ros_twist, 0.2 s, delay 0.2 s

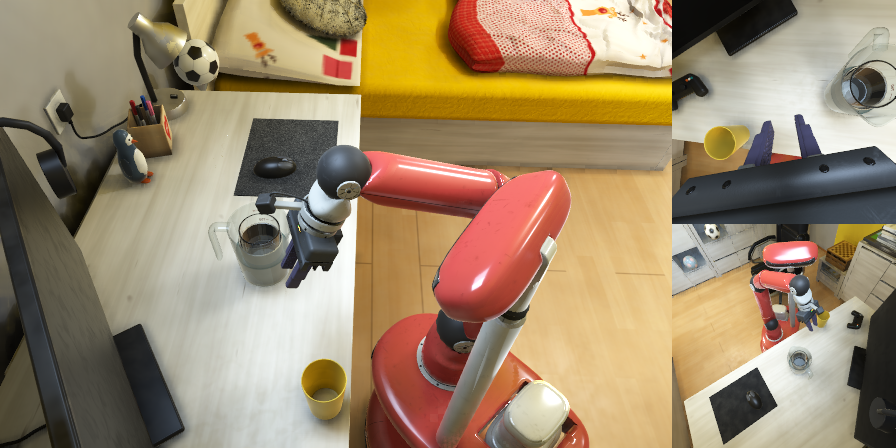R 237 323 192, 19 36 -92, 89 -45 0, 30. Camera -177 589 877, 49 -43 -76, -67 -74 -1

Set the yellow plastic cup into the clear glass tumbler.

twist: {linear: {x: -0.215, y: 0.062, z: -0.073}, angular: {x: -0.04, y: 0.01, z: 0.57}}
gripper: {position: 0.030}
